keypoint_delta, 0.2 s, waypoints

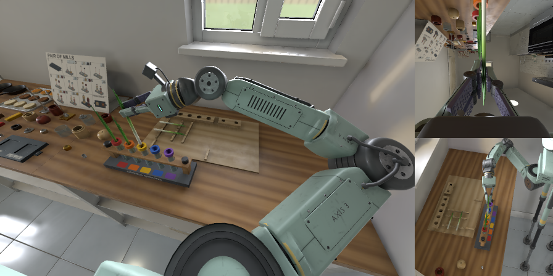R -220 224 332, -94 34 7, -7 0 -100, 7. Base. Camera 500, 0 71 71, 100 0 0

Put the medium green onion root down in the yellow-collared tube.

R500523500499499496500500505 B500500500
